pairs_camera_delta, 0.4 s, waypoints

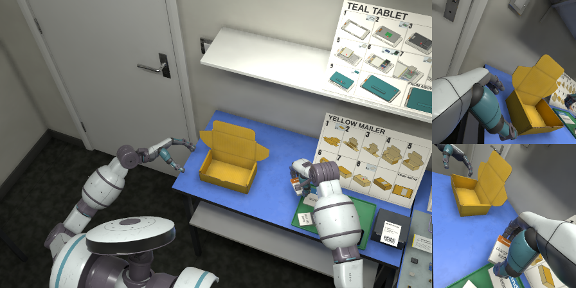R 336 158 1842, 7 61 79, -30 -74 60, 71, tips 21 13 154, 30 103 155, 6 104 154. L -129 61 2010, 88 47 11, -34 76 -56, 100, tips 21 2 153, 30 -118 155, 6 -118 154. Base. Camera 2487, -6 -61 -79

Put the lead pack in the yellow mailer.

R: position x=-133 y=-36 z=+35 rotation rx=-1.9 ry=-17.5 rz=-21.9 grip=-14 thumb thumb_x=+1 thumb_y=+13 thumb_z=+0 index index_x=+0 index_y=-8 index_z=+0 middle middle_x=+0 middle_y=-4 middle_z=-1 | L: position x=+0 y=+0 z=+0 grip=-1 thumb thumb_x=+0 thumb_y=+0 thumb_z=+0 index index_x=+0 index_y=+0 index_z=+0 middle middle_x=+0 middle_y=+0 middle_z=+0 | base forward=+0 left=+0 turn_left=+0.0
